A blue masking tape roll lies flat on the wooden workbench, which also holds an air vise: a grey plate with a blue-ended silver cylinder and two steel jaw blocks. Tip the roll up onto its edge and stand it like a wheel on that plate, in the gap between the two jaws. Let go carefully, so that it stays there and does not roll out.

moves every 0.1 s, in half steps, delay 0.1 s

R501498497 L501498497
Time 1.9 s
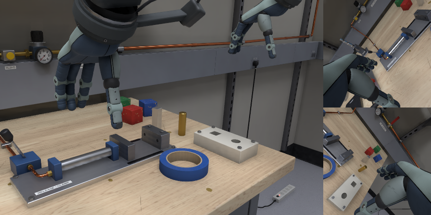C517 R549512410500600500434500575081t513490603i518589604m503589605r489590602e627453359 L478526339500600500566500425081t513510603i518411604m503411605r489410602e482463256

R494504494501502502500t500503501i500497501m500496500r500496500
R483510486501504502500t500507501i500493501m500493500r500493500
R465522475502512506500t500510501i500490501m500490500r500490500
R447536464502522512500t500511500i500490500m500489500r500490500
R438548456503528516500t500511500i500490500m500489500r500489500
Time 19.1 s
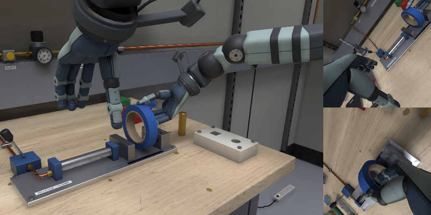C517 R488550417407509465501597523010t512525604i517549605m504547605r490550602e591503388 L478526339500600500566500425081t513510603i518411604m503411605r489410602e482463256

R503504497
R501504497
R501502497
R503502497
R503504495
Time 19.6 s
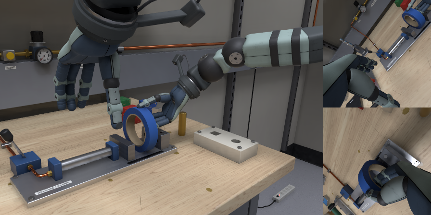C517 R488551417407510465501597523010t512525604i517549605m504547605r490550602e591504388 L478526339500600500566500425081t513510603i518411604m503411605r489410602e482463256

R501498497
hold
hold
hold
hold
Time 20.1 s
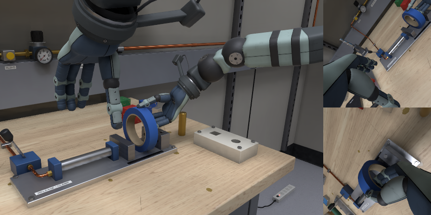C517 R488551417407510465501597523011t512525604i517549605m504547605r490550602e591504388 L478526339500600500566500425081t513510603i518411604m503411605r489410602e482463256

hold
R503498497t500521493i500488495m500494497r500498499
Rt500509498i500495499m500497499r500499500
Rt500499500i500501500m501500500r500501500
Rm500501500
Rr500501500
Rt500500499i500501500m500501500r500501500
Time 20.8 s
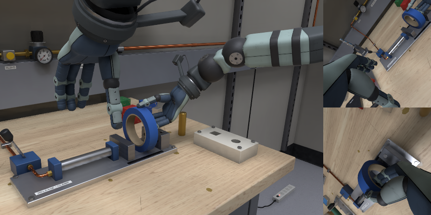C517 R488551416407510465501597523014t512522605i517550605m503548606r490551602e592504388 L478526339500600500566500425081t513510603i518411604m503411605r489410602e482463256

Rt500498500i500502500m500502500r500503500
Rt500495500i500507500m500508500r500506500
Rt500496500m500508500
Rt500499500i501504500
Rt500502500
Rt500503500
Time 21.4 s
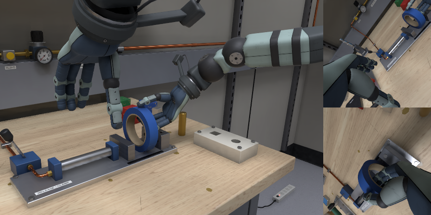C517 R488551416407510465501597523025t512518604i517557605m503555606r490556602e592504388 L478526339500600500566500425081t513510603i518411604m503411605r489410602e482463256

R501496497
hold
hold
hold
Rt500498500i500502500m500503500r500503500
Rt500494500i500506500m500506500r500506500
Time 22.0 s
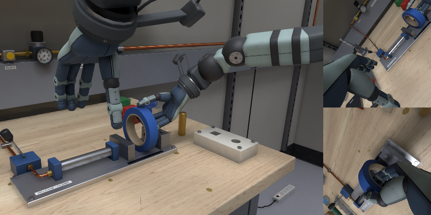C517 R488551417407510465501597523023t513521604i518557605m504557606r490557602e591504388 L478526339500600500566500425081t513510603i518411604m503411605r489410602e482463256

Rt500491500i500509500m500509500r500509500
R501498497t500490500i500510500m500510500r500510500
hold
Rm500504499
hold
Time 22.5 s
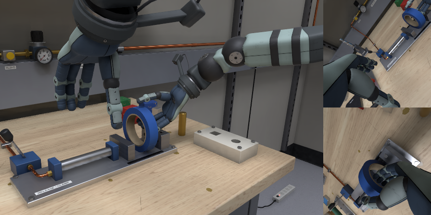C517 R488551417407510465501597523046t512510605i518568605m503569606r490569602e591504388 L478526339500600500566500425081t513510603i518411604m503411605r489410602e482463256

hold
hold
R501498497
R499498498
R498498501
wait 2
R501500497
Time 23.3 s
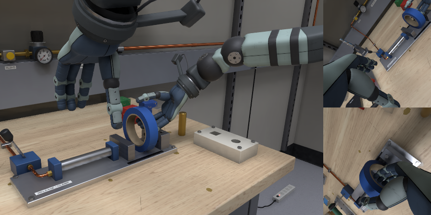C517 R488551417407510465501597523047t512510605i518569605m503570605r490570602e591504388 L478526339500600500566500425081t513510603i518411604m503411605r489410602e482463256

hold
hold
hold
R505496503
R511496507
R519494513
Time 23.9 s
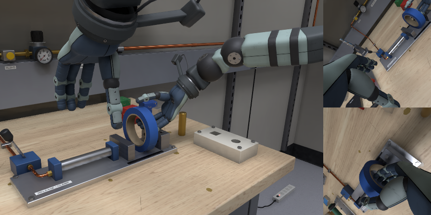C517 R488551417407510465501597523047t512510605i518569605m503570605r490570602e590504388 L478526339500600500566500425081t513510603i518411604m503411605r489410602e482463256

R528492516
R537484518
R542474514
R544456501
R546444488
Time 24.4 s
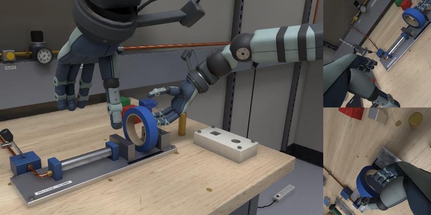C517 R494549422407510465501597523047t512510605i518569605m503570605r490570602e596502389 L478526339500600500566500425081t513510603i518411604m503411605r489410602e482463256

R546438486
R542442487
R531456491
R519472492
R509486495
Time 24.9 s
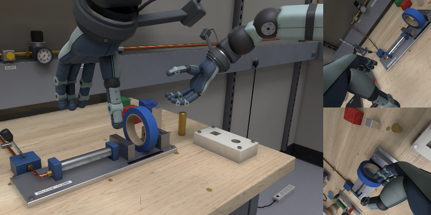C517 R506534420407509465501597523047t512510605i518569605m503570605r490570602e609493390 L479526338500600500566500425081t513510603i518411604m503411605r489410602e482463256

hold
hold
hold
hold
hold
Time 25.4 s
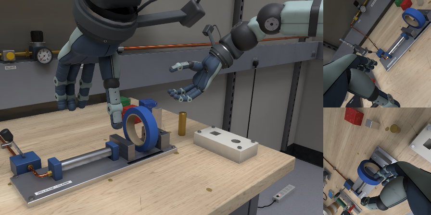C517 R507532420407510465501597523047t512510605i518569605m503570605r490570602e610492389 L478526339500600500566500425081t513510603i518411604m503411605r489410602e482463256

hold
hold
hold
hold
hold
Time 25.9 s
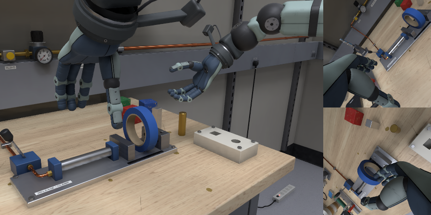C517 R507532420407510465501597523047t512510605i518569605m503570605r490570602e610492389 L478526339500600500566500425081t513510603i518411604m503411605r489410602e482463256

done
